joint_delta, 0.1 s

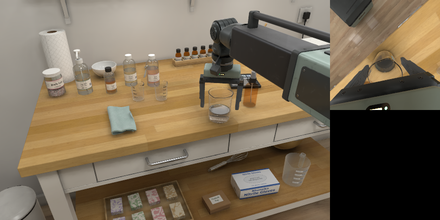R joints -1 199 -3 -85 30, 791 -4 958, 8 -5 -99, 48 88 -1, 106. Torso joints 713. Camera 92 374 1407, 83 -22 -51, -27 -96 -4

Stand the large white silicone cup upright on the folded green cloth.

R499499498502501500 T488
